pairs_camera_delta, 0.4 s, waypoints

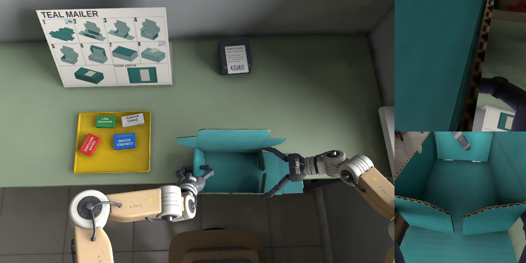R 221 135 1073, -90 14 42, -2 -96 29, 126, tips 0 -86 139, 0 84 141. L 1 122 1094, 20 -41 89, -96 9 26, 22, tips 0 21 129, 0 -17 129. Base. Camera 1930, 0 -30 -96

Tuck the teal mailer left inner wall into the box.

R: position x=+0 y=+0 z=+0 rotation rx=+0.0 ry=+0.0 rz=+0.2 thumb thumb_x=+0 thumb_y=+2 thumb_z=+1 index index_x=+0 index_y=-1 index_z=+1 | L: position x=+1 y=+1 z=+2 rotation rx=-0.2 ry=-11.7 rz=+3.7 grip=-18 thumb thumb_x=+0 thumb_y=-12 thumb_z=-5 index index_x=+0 index_y=+12 index_z=-5 | base forward=+0 left=+0 turn_left=+0.0
